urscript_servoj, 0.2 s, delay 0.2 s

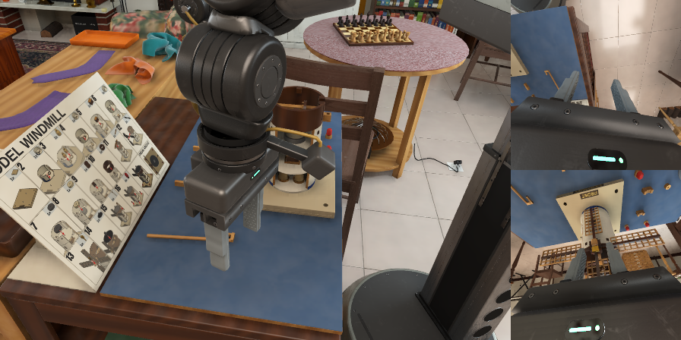R joints 98 19 -126 68 -71 46 -21, 537 -226 270, -43 18 -89, -38 -92 -1, 38. L joints 104 13 -130 59 -65 30 -87, 665 241 313, 0 0 -100, 71 71 0, 60. Torso joints 905. Base. Camera 729 554 661, -21 -76 -61, -97 26 1
servoj([1.7087, 0.3233, -2.1992, 1.1805, -1.2384, 0.7957, -0.3713]) # right
rq_move(167) # right
servoj([1.8118, 0.2198, -2.2630, 1.0235, -1.1261, 0.5207, -1.5141]) # left
rq_move(116) # left
set_torso([0.905])
set_base([0.000, 0.000, 0.0000])

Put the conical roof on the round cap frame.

servoj([1.7966, 0.4206, -2.3312, 1.1162, -1.2562, 0.8051, -0.5567]) # right
servoj([1.8116, 0.2177, -2.2638, 1.0210, -1.1266, 0.5222, -1.5145]) # left
set_base([0.000, 0.000, 0.0002])
